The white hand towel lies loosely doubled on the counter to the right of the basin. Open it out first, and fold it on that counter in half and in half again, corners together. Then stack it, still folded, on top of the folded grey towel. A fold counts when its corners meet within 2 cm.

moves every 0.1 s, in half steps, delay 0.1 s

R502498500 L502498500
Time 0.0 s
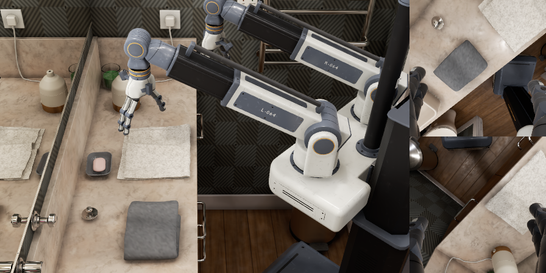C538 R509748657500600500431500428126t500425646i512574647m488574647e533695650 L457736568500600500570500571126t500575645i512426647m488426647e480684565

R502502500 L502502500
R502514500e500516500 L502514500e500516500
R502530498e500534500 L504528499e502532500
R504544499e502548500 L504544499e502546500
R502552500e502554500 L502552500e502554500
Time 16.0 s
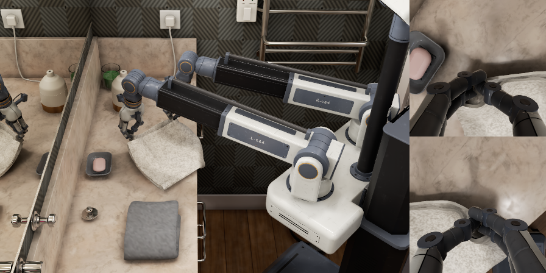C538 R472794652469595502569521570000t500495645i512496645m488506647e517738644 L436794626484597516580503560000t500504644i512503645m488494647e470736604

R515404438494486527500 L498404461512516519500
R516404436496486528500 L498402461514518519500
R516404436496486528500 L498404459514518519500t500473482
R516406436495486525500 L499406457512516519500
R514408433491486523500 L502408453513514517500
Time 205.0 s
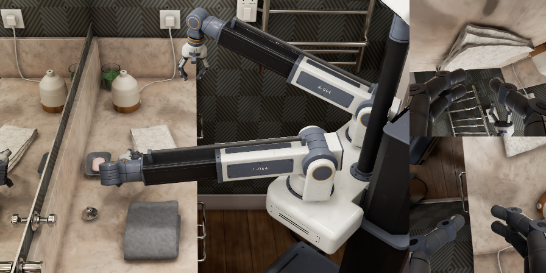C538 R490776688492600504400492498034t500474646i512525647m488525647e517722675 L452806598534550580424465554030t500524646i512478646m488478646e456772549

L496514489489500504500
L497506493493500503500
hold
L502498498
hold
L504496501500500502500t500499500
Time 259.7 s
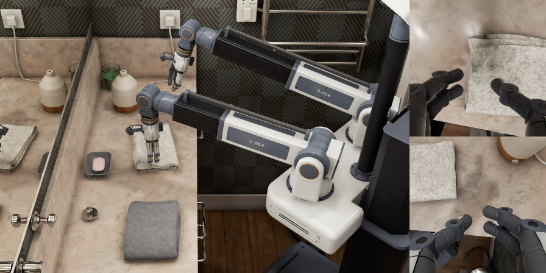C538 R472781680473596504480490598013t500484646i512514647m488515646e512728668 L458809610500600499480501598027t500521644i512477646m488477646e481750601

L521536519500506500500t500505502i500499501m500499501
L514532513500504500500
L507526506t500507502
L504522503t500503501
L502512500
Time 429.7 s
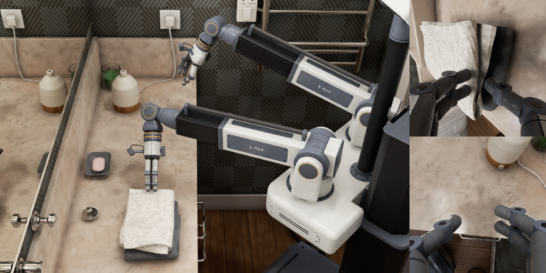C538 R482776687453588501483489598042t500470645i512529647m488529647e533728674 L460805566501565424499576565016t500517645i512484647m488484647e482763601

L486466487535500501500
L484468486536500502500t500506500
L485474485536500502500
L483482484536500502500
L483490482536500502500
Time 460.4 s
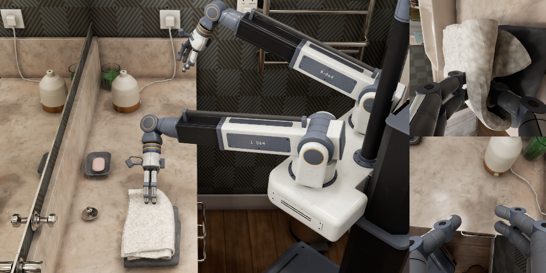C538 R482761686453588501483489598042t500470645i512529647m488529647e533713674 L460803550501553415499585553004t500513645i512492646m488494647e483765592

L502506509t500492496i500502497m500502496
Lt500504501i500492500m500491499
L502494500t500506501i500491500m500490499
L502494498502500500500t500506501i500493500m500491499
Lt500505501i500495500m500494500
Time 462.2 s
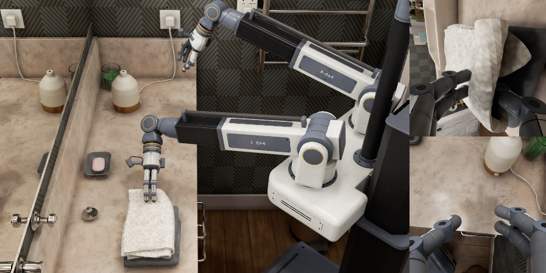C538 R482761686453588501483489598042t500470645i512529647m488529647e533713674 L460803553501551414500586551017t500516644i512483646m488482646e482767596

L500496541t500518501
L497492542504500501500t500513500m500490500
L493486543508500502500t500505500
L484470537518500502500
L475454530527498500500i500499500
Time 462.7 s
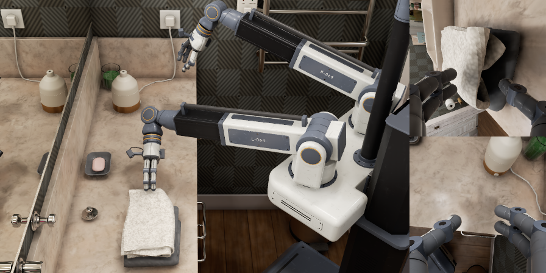C538 R482761686453588501483489598042t500470645i512529647m488529647e533713674 L459802564500555416499584555055t500537646i512465647m488465647e480762604

L470446516533498501500
L468446507537500500500
L465454501539500500500
L464464496539498498500
L465482493538498496500
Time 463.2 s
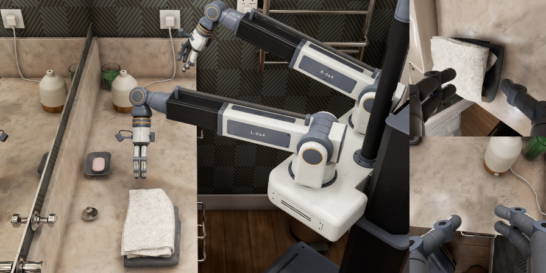C538 R482761686453588501483489598042t500470645i512529647m488529647e533713674 L450790568502578437499563578056t500537646i512465647m488464647e471741595

L466494489536498495500
L466504487536498493500
L466508487538496494500
L466512485539496492500
L466514485537496491500
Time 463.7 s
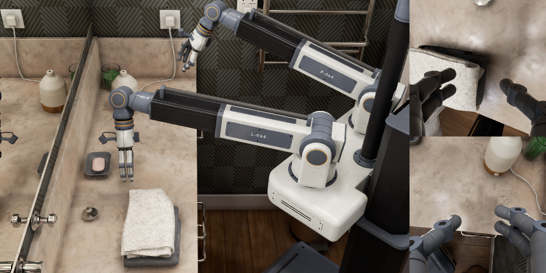C538 R482761686453588501483489598042t500470645i512529647m488529647e533713674 L442791566508592463500538593056t500537646i512464647m488464647e461735583

L464514484536498493500
L466514485536498493500
L470510486532498494500
L478508489528498496500
L489504494517498497500
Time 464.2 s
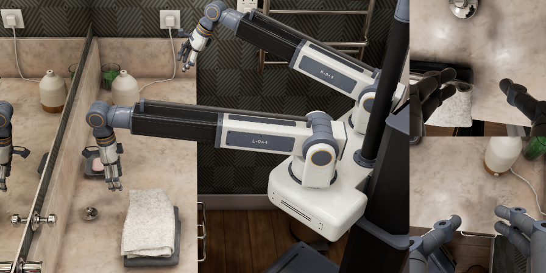C538 R482761686453588501483489598042t500470645i512529647m488529647e533713674 L432795563516599495499505600056t500537646i512464647m488464647e446736562

hold
L502496500
hold
L503496496
L502496480
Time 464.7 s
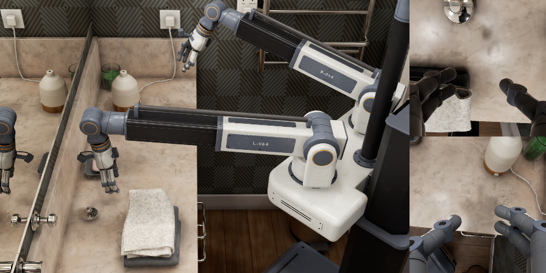C538 R482761686453588501483489598042t500470645i512529647m488529647e533713674 L431796563517599501498500600056t500537646i512464647m488464647e445736560

L503494456
L503492429
L502492413
L501494400
L502494394
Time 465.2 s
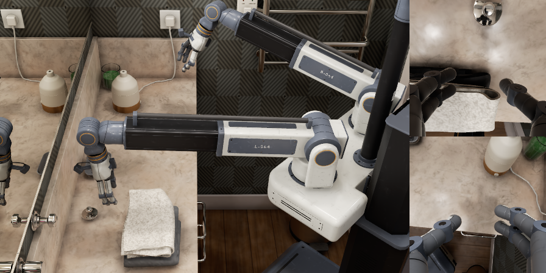C538 R482761686453588501483489598042t500470645i512529647m488529647e533713674 L430795545517599501498499600056t500537646i512464647m488464647e445736545

L507496391
L513500392500500502500
L516504393499500504500
L518504395
L518504404497500504500
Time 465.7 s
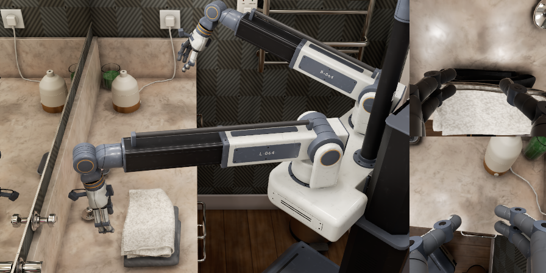C538 R482761686453588501483489598042t500470645i512529647m488529647e533713674 L432796517515599501498499600056t500537646i512464647m488464647e448736521

L516502415
L512500435500500502500
L508500455500500502500
L507498477
hold
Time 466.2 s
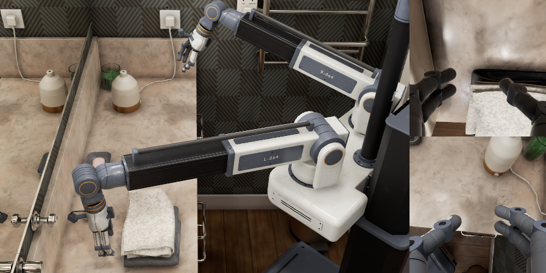C538 R482761686453588501483489598042t500470645i512529647m488529647e533713674 L434797501514599501498500600056t500537646i512464647m488464647e450737508

L502496500
hold
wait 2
L504496503
hold
hold
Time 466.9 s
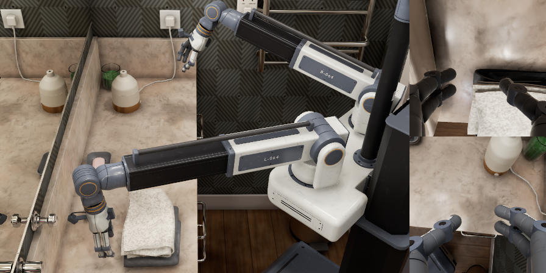C538 R482761686453588501483489598042t500470645i512529647m488529647e533713674 L434797502514599500498500600056t500537646i512464647m488464647e450737509

hold
L504504521500508508500
L503514542501516515500
L504522556500520518500
L505526552500518518500
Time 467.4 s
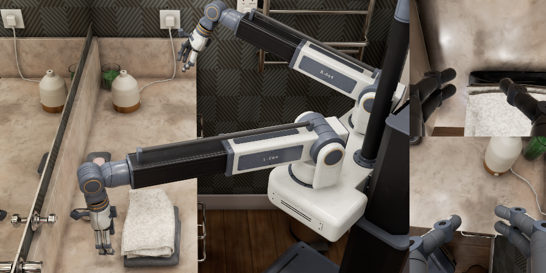C538 R482761686453588502483489598042t500470645i512529647m488529647e533713674 L435799506509600500504500600056t500537646i512464647m488464647e453738513

L509528535501512513500
L514528513501504506500
L514520503
L516510501
L516502499
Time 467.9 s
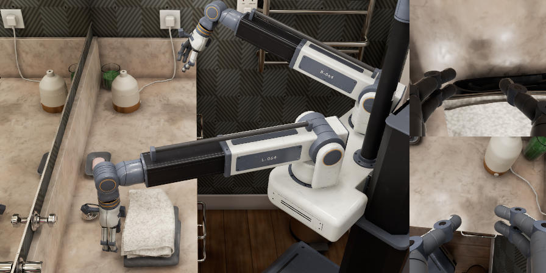C538 R482761686453588501483489598042t500470645i512529647m488529647e533713674 L437806513500600500512500599056t500537646i512464647m488464647e462745519

L516498499
L516496499
L516496501
hold
hold
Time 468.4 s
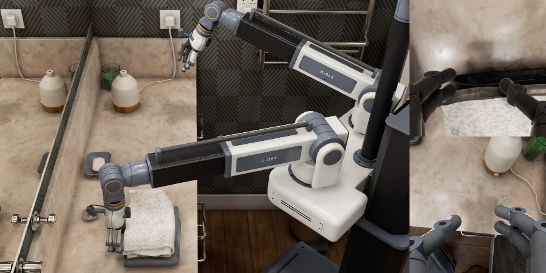C538 R482761686453588501483489598042t500470645i512529647m488529647e533713674 L440807513500600500512500599056t500537646i512464647m488464647e465745519

hold
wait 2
L492496500
L480494498
L477488491500498498500
L481480482499494494500
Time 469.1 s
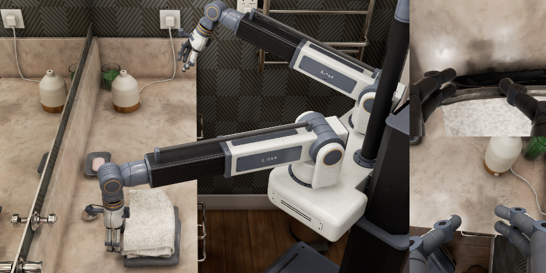C538 R482761686453588501483489598042t500470645i512529647m488529647e533713674 L437806513500600500512500599056t500537646i512464647m488464647e461744519

L487468465501488488500
L493458454499484484500
L498458453499484484500
L497466465499486487500
L500480480
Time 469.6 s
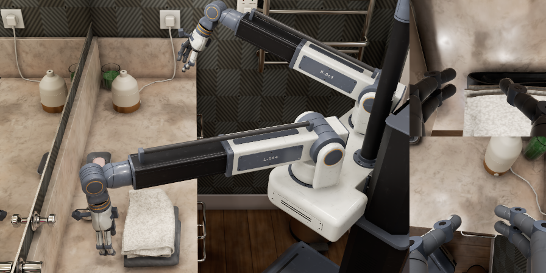C538 R482761686453588501483489598042t500470645i512529647m488529647e533713674 L435798503512599500501500600056t500537646i512464647m488464647e451738510

hold
hold
L502496500500500500500
L504494503t500495500i500504500m500504500
L509484516495500503500i500505500m500505500
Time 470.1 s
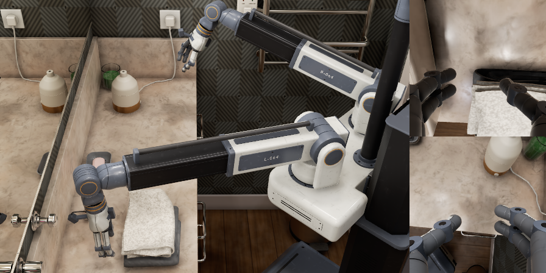C538 R482761686453588501483489598042t500470645i512529647m488529647e533713674 L435797502513599500498500600055t500536646i512465647m488464647e450737509

L518472532490500508500t500495500i500505500m500505500
L526456550485502515500t500499500i500501500m500501500
L533450566480502518500t500492498i500506499m500506499
L542454580472502515500t500498500i500502500m500503500
L546468590470500508500t500493498i500506499m500506499
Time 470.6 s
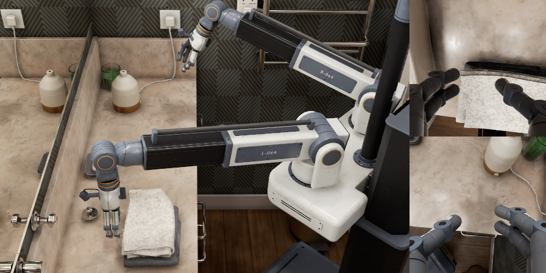C538 R482761686453588502483489598042t500470645i512529647m488529647e533713674 L441787515502599485499515599040t500528645i512471646m488471646e464730529

L549480596467500503500t500502500i500499500m500500501
L549490596465500501500t500502500i500499500m500499500
L549496596465500499500t500503501
L549496596465500499500
L551498597466500497500
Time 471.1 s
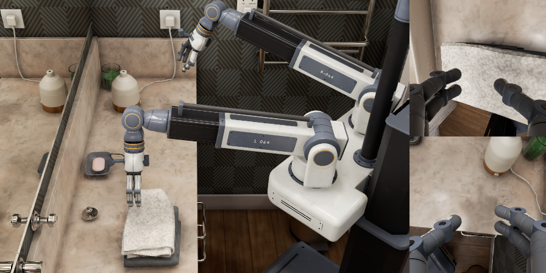C538 R482761686453588502483489598042t500470645i512529647m488529647e533713674 L452785536500591459498541591042t500530645i512471646m488471647e476731556

L551500597467500499500
L550512594469500500500
L548526590470500498500
L545542585472498498500
L542550580474498499500
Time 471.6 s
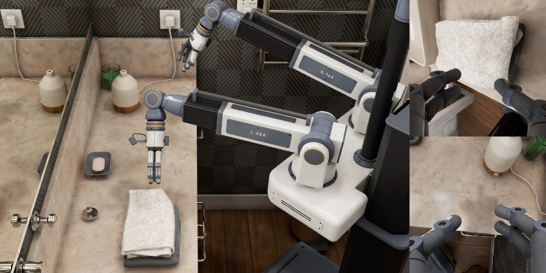C538 R482761686453588502483489598042t500470645i512529647m488529647e533713674 L466790562500574432499568574042t500530645i512471646m488471646e489744593

L540550572478500499500
L536544561482500498500
L527534547486500499500
L518522532492500498500
L511510517496500499500
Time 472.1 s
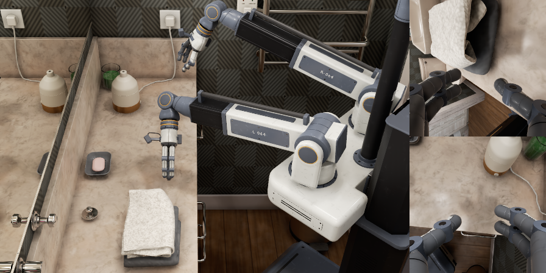C538 R482761687453588501483489598042t500470645i512529647m488529647e533713674 L474800576500562421499579562042t500530645i512471646m488471646e495759611

hold
L502498498
hold
hold
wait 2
L501498496
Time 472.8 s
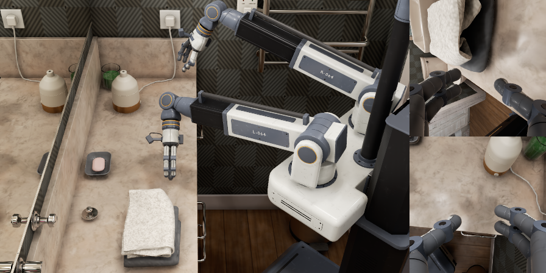C538 R482761687453588501483489598042t500470645i512529647m488529647e533713674 L475801577501561421499579561042t500530645i512471646m488471646e495759611

hold
L502498498
hold
hold
L492496482
L482494461
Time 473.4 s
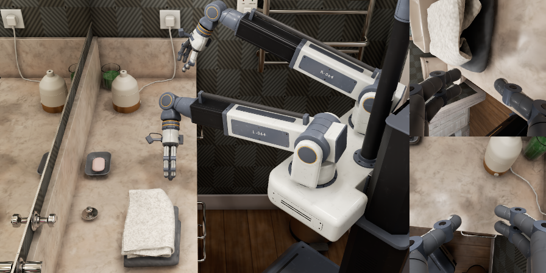C538 R482761686453588501483489598042t500470645i512529647m488529647e533713674 L474801576501561421499579561042t500530645i512471646m488471646e495759611

L473492445
L470490440
L475492446
L482494457
L493496468
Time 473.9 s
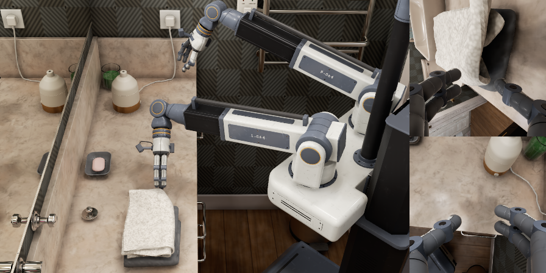C538 R482761686453588501483489598042t500470645i512529647m488529647e533713674 L467800562501562421499579562042t500530645i512471646m488471646e489758599

L498496471
L501498474
L503496474
L505492477
L508488483
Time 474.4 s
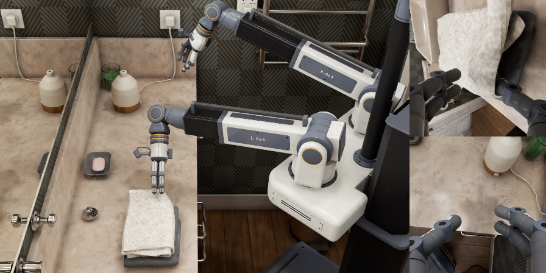C538 R482761686453588501483489598042t500470645i512529647m488529647e533713674 L466799556501562421499579562042t500530645i512471646m488471646e489758594

L514484491
L519482496
L523488499
L525498499
L527502500
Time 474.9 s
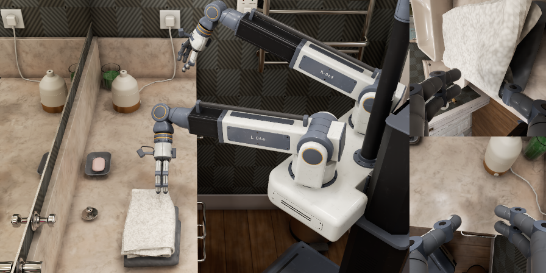C538 R482761686453588501483489598042t500470645i512529647m488529647e533713674 L471797554501562421499579562042t500530645i512471646m488471646e493756592

L526502501
L518500502
hold
hold
hold
hold
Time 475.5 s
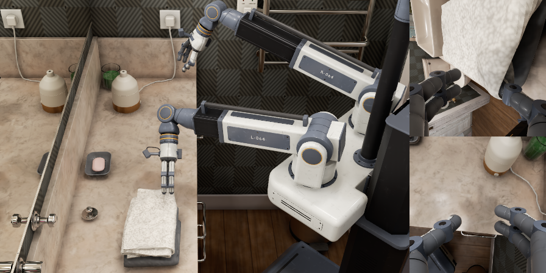C538 R482761686453588501483489598042t500470645i512529647m488529647e533713674 L474797554501561421499579561042t500530645i512471646m488471646e496756592

L511494498
L519490498
L525488497
L525490497
L525494497
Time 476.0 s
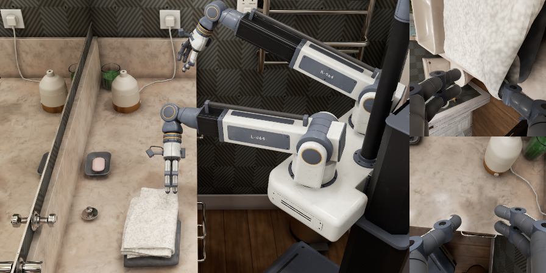C538 R482761686453588501483489598042t500470645i512529647m488529647e533713674 L478796554501562421499579562042t500530645i512471646m488471646e500755592

L523498497
L515498497
L506498499
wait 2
L502500500t500496500i500504500m500504500
L500502500t500495500i500505500m500505500
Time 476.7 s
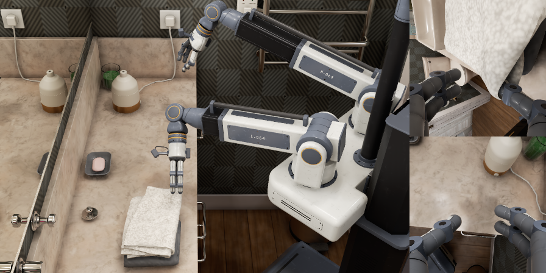C538 R482761686453588501483489598042t500470645i512529647m488529647e533713674 L481796554501561421499579561042t500530645i512471646m488471646e503755591

L500502500t500495500
L500502502t500495500i500505500m500505500
L502502502t500495500i500504500m500505500
L502504502t500495500i500504500m500505500
L500504502t500495500i500504500m500505500
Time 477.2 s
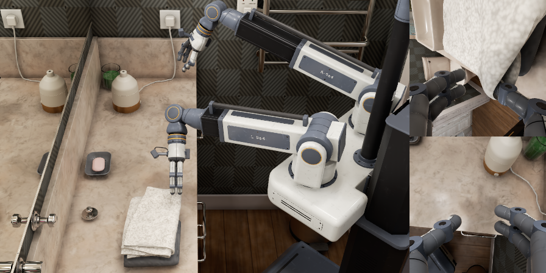C538 R482761686453588501483489598042t500470645i512529647m488529647e533713674 L481797554501561421499579561028t500522646i512478646m488478646e503756592

L500502502t500495500i500504500m500505500
L500502502t500495500i500504500m500505500
L502502500t500495500i500504500m500505500
L502502500t500495500i500504500m500505500
L500502502t500495500i500504500m500505500
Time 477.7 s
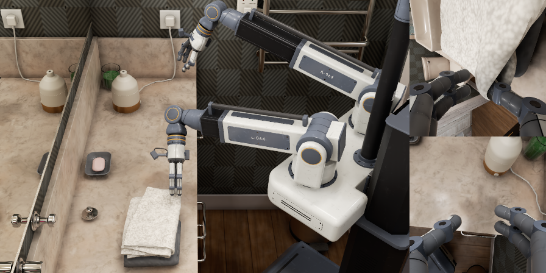C538 R482761686453588501483489598042t500470645i512529647m488529647e533713674 L480799555501561421499579561014t500515646i512483646m488485647e502757592

L500502502t500495500i500504500m500505500
L500502502t500495500i500504500m500505500
L502502500t500495500i500505500m500505500
Lt500495500i500505500m500505500
L502498498t500494500i500505500m500506500
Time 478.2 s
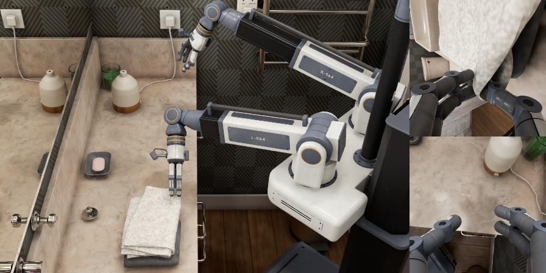C538 R482761686453588501483489598042t500470645i512529647m488529647e533713674 L480800555501561421499579561003t500509646i512489647m488490647e502758593

Lt500493499i500505500m500507499
Lt500498499i500506500m500508499
Lt500498498i500507499m500504498
Li500508499
Lt500494498i500504499m500506498
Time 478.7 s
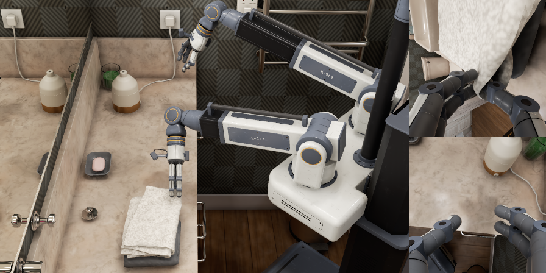C538 R482761686453588501483489598042t500470645i512529647m488529647e533713674 L480800555501562421499579561000t500510647i512493648m488493648e502758592

Lt500481492i500512494m500515494
Lt500476488i500516491m500519491
L503496496t500484491i500510493m500512493
L503494495t500499496i500498497m500499497
L503492495t500509499i500490499m500491499
L503490495t500510499i500489500m500490499
Lt500510500i500489501m500489500
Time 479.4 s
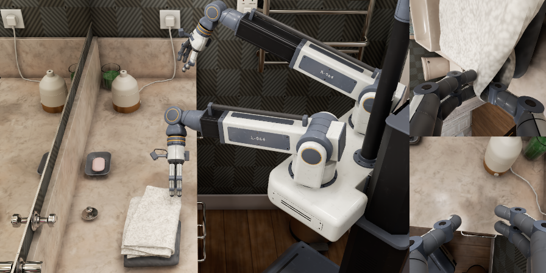C538 R482761686453588501483489598042t500470645i512529647m488529647e533713674 L480799554501562421499579562007t500513645i512489646m488489646e502758592

L503492496t500505500i500495500m500495500
Lt500501500i500499500
hold
Lm500501500
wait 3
L490496498500496500500
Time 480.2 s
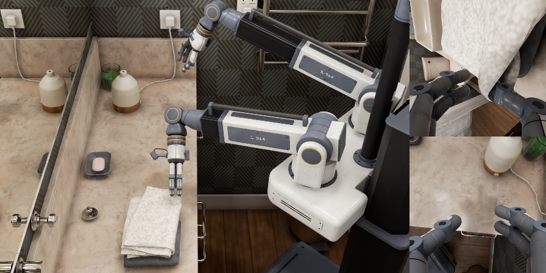C538 R482761686453588501483489598042t500470645i512529647m488529647e533713674 L480798554501561421499579561020t500519645i512482646m488482646e502757591

L478496499500490500500
L469496500500488500500
L471496500500490500500
L474496499500490500500
L474498499500490500500
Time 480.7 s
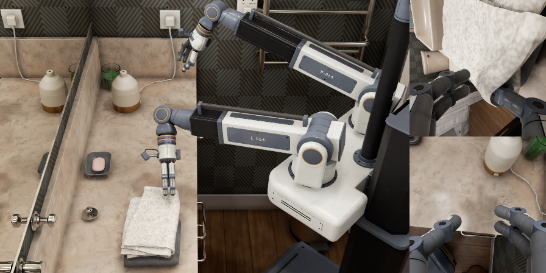C538 R482761686453588501483489598042t500470645i512529647m488529647e533713674 L473798554508561422494579561020t500519645i512482646m488483646e491757592

L472500498500492500500
L476500499500492500500
L486498499
L496498499
hold
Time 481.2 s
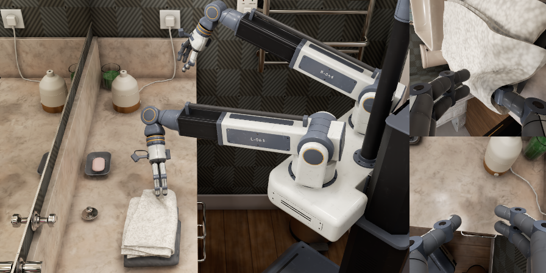C538 R482761686453588501483489598042t500470645i512529647m488529647e533713674 L468798554512561422491579561020t500519645i512482646m488483646e484757592

hold
hold
L487496501
L473496502
L467496503
L467498503
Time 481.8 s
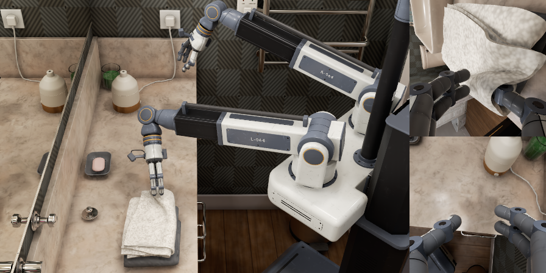C538 R482761686453588501483489598042t500470645i512529647m488529647e533713674 L464798554512561422491579561020t500519645i512482646m488483646e479757593

L471498504
L474498505
L476498505
L478498506t500500501
L487496503
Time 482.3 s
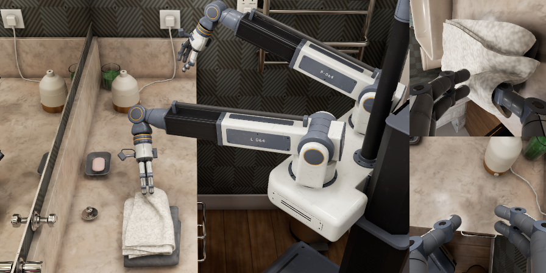C538 R482761686453588501483489598042t500470645i512529647m488529647e533713674 L456798556512561422491579561019t500519645i512482646m488483646e472758594

hold
hold
L502498498
L502500498
L504508499504500503500
L506516501506500501500
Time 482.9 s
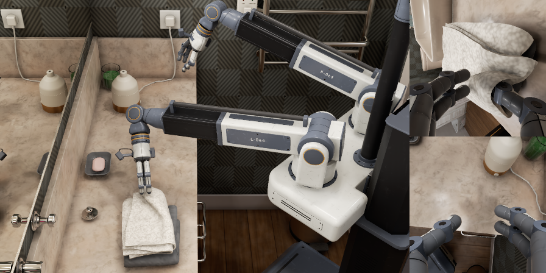C538 R482761686453588501483489598042t500470645i512529647m488529647e533713674 L456799556512562422491579561019t500519646i512482646m488483646e472758594

L498514500506500501500
L484508499
L476502497t500501500
L474500497
L474498497t500503500
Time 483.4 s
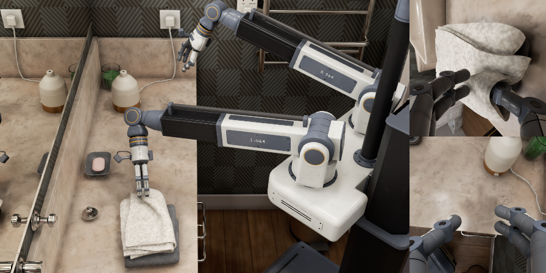C538 R482761686453588501483489598042t500470645i512529647m488529647e533713674 L453802556512564424490577563017t500516645i512482646m488483646e468759593

L476498497
L486498497t500504501
hold
hold
Lt500504501
